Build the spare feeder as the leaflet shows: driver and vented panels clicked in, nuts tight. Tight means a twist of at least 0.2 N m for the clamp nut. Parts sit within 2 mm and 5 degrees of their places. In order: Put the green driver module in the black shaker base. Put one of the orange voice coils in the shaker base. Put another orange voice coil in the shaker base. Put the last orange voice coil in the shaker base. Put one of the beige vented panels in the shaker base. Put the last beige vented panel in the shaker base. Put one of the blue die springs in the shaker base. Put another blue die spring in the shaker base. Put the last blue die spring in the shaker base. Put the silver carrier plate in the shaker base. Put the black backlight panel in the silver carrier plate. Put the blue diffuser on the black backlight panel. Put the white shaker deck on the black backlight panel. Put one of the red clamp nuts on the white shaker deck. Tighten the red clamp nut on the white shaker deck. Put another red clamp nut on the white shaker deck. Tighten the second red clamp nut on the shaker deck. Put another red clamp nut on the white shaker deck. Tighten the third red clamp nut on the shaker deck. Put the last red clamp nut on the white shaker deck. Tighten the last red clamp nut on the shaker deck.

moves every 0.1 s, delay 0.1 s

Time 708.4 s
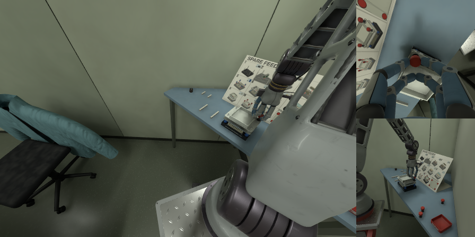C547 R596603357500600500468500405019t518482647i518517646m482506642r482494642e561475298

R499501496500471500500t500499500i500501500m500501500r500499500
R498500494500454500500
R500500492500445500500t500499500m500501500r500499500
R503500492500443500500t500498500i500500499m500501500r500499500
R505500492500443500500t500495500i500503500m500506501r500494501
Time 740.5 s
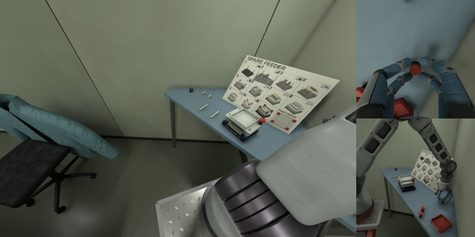C547 R660624318500600500595500530015t518485645i518515645m482515645r482485645e602492291

Rt500504500i500496500m500496500r500504500
Ri500495500m500495500
Rt500504500r500504500
Rt500504500i500495500m500495500r500505500
Rt500504500i500495500m500495500r500505500
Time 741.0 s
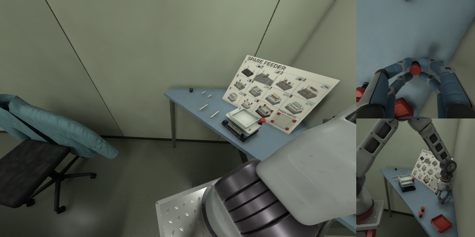C547 R660624318500600500595500530012t518486646i518514647m482514647r482486646e602492291

Rt500504500i500495500m500495500r500505500
Rt500504500i500495500m500495500r500505500
Rt500504500i500495500m500495500r500505500
Rt500504500i500496500m500496500r500504500
R500499500t500503499i500494498m500494498r500506498
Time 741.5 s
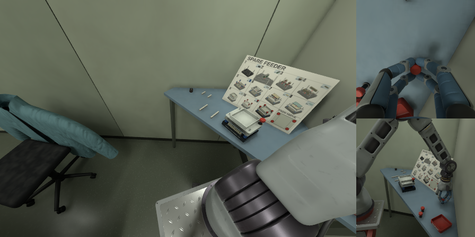C547 R660624318500600500595500530000t518492646i518507647m482508647r482493647e602492291

R500495500t500512494i500481490m500481490r500519490
R499490500t500520488i500470481m500469481r500530481
R499483500t500523487i500467478m500467478r500533478
R498480500t500522487
R499486500
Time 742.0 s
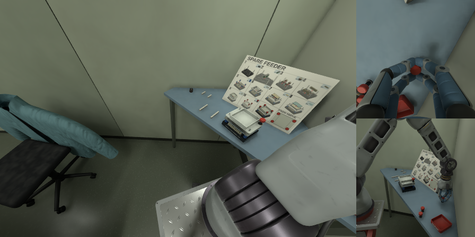C547 R660620318500600500595500530000t518495646i518505646m482505646r482495646e600490290

hold
hold
hold
R491493502500489500500
R482486505500477500500
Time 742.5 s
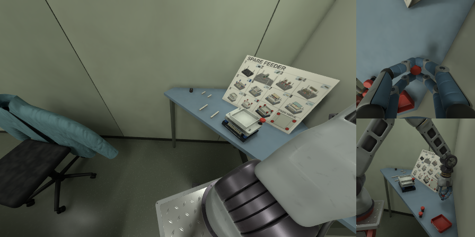C547 R659616318500600500595500531000t518495645i518505646m482505646r482495646e598488289

R474485507500469500500
R470490508500465500500
R469493508500463500500
R471494508500463500500
R474494508500463500500
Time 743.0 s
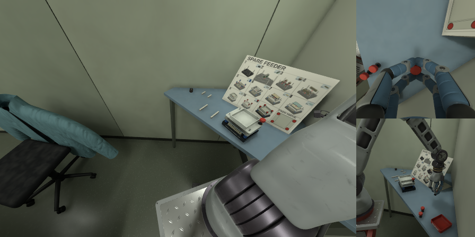C547 R645610322500600500561500579000t518495645i518505646m482505646r482495646e587481288

R475494508500463500500
R476495507500463501500
R476495507500463501500
R476495507500463500500
R475495507500464500500
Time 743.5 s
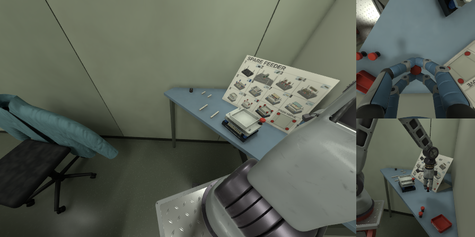C547 R632607325500600500497500600000t518495645i518505646m482505646r482495646e578477288

R474495507500464500500
R474495507500463501500
R475495507500463501500
R477495507500463500500
R476495506500463500500
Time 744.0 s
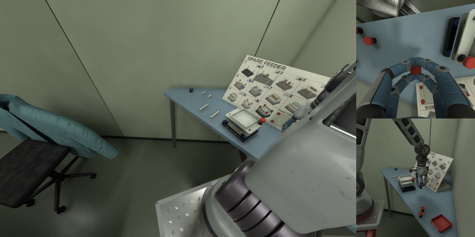C547 R618605329500600500436500577000t518495645i518505646m482505646r482495646e570474287

R475495506500463500500
R474495507500463500500
R475494509500463500500
R474494508500463501500
R473494507500463501500
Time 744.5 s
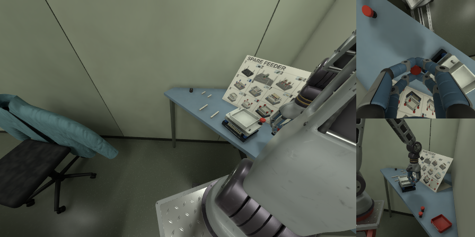C547 R605602332500600500402500519000t518495645i518505646m482505646r482495646e561471284

R472494507500463500500
R472494507500463500500
R471493507500463500500
R471494507500464501500
R473500507500469501500
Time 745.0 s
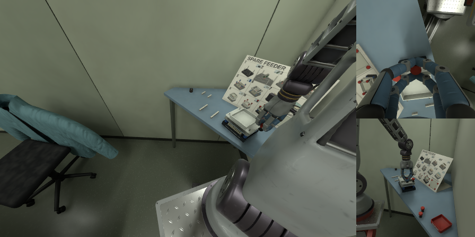C547 R590598336500600500412500453000t518495645i518505646m482505646r482495646e553469281

R477505507500476501500
R486505504500486500500
hold
R500500500
hold
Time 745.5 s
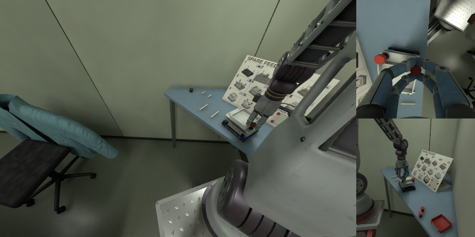C547 R582600338500600500429500429000t518495645i518505646m482505646r482495646e550469281

hold
R501502500
R501503500
R501505500
R500506500
R500507501
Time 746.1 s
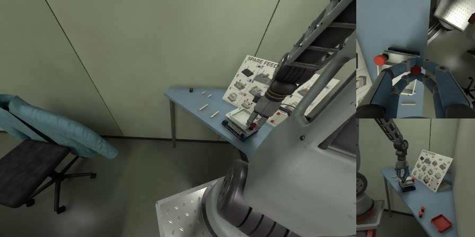C547 R583601338500600500429500429000t518495645i518505646m482505646r482495646e551469282

R500506501
R500504500
hold
hold
R500500500
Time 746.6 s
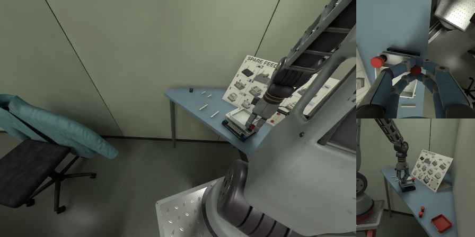C547 R583603338500600500429500429000t518495645i518505646m482505646r482495646e552469284

R500500500500504500500t500518490i500472483m500472483r500528483
R500500500500523500500t500515493i500477487m500476487r500524487
R501500500500543500500
R501500500500554500500t500515492m500476486
R500501500500557500500t500518490i500474484m500473483r500526484
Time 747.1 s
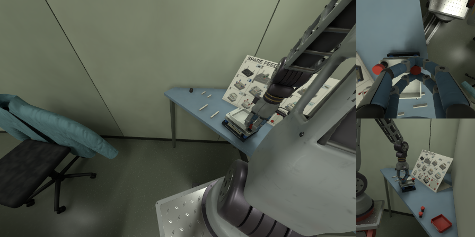C547 R583603338500600500411500455000t518494646i518505646m482506647r482495646e552469284

R500501500500557500500t500520488i500471481m500470480r500529481
R500501500500557500500t500522487i500468479m500467478r500532478
R500500500500557500500
R500500500500557500500
R500500500500557500500
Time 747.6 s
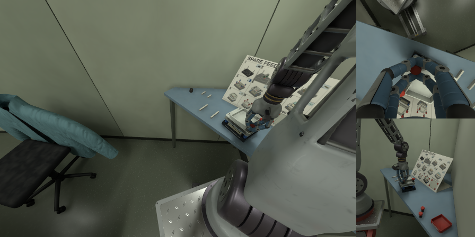C547 R583604338500600500416500554000t518495646i518505646m482505646r482496646e552470284

R500500500500557500500
R500500501500557500500
R500500501500557500500
R500500500500557500500
R501499500501556500500
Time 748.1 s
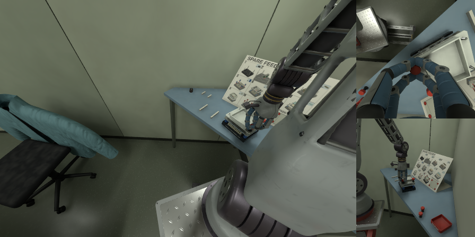C547 R583604338500600500503500600000t518495646i518505646m482505646r482496646e552470284

R501499500501556500500
R500500500500557500500
R500500500500557500500
R500500500500557500500
R500500500500557500500
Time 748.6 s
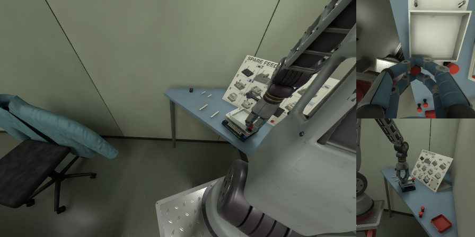C547 R583604338500600500587500549000t519495646i518505646m482505646r482496646e552470284

R500500500500557500500
R500500500500557500500
R499500499500557500500
R499500500500557500500
R500500500500557500500
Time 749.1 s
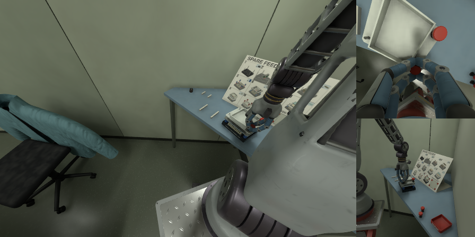C547 R583604338500600500587500450000t519495646i518505646m482505646r482496646e552470284

R500500500500557500500
R500500500500557500500
R501500500500557500500
R501501500500553500500
R501501501500534500500
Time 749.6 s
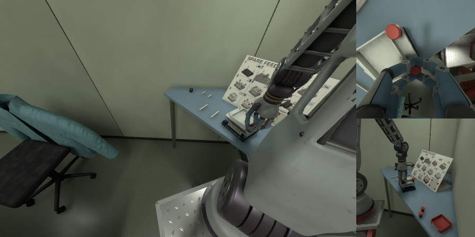C547 R583604338500600500501500400000t518495646i518505646m482505646r482496646e552470284

hold
R501500500
hold
R501500500500498500500t500521487i500469479m500468479r500531479
R501500500500488500500t500512492i500479487m500478486r500521487
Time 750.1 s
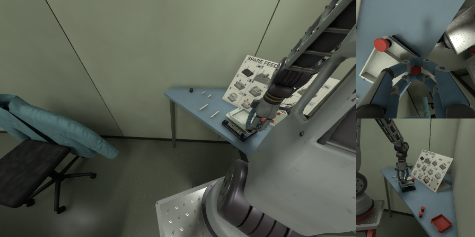C547 R583604338500600500471500404000t518495646i518505646m482505646r482496646e552470284

R501499500500476500500t500495499i500501497m500500497r500499497
R501498500500461500500t500484501i500517500m500516500r500483500
R501497500500449500500t500483502i500519502m500518501r500482501
R500498500500444500500m500517502r500484502
R499499500500444500500t500495500i500507501m500508501r500493501
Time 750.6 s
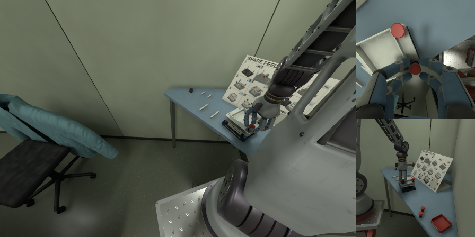C547 R583603338500600500533500405024t518479647i518519646m482519646r482481646e552469284

R499499499500444500500
R499499497500444500500
R500500497500444500500
R501501497500445500500
R502501497500445500500
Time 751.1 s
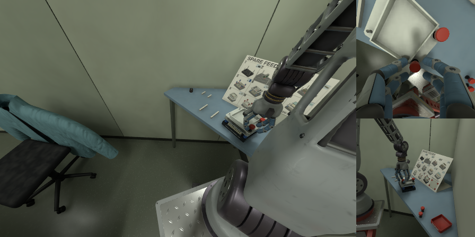C547 R583603337500600500598500478031t518477646i518523647m482524647r482477647e552469283

R503500496500444500500
R505500497500444500500
R506500499500444500500
R507500501500444500500
R506499503500444500500
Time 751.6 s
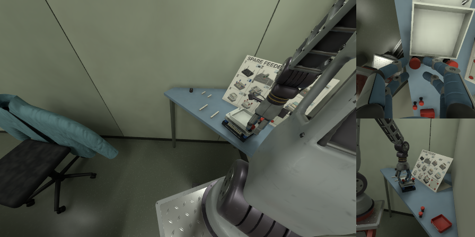C547 R585603336500600500570500571031t518477646i518523647m482524647r482477647e552469282

R506499504500445500500
R505499505500445500500
R502500507500444500500
R499500508500444500500
R497500509500444500500
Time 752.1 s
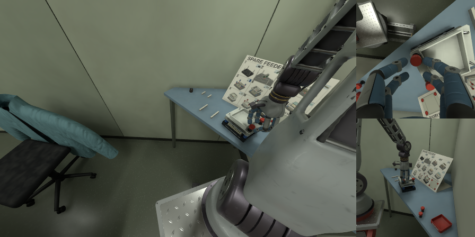C547 R587602339500600500477500597031t518477646i518523647m482524647r482477647e554470284

R495500509500444500500
R494500508500444500500
R494500505500445500500
R493501504500445500500
R492501502500444500500
